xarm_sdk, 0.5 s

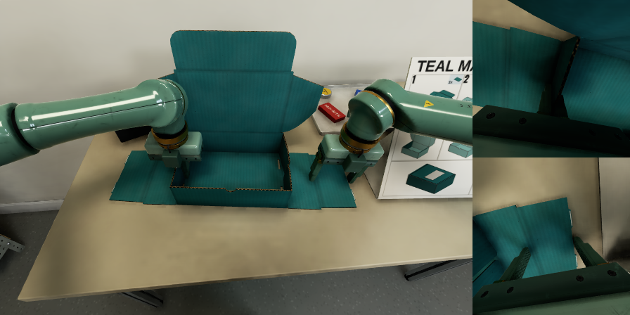R 510 -235 14, 0 4 -100, -3 -100 -4, 86. L 522 131 15, 0 0 -100, -3 -100 0, 3. Base. Head 0 50. Camera 202 0 455, 64 0 -77, 0 -100 0
right.set_servo_cartesian([510.2, -234.9, 14.4, -177.5, 0.3, -1.6])
right.set_gripper_position(661)
left.set_servo_cartesian([521.7, 131.3, 14.9, 180.0, 0.1, -1.4])
left.set_gripper_position(20)
base.move(0.0, 0.0, 0.0)
head.move(0.1, 50.0)

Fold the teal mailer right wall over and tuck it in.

right.set_servo_cartesian([511.5, -229.4, 16.6, -177.3, 0.4, -1.5])
right.set_gripper_position(659)
left.set_servo_cartesian([520.2, 131.2, 3.4, 180.0, -0.2, -1.4])
left.set_gripper_position(2)
base.move(0.0, -0.2, 0.0)
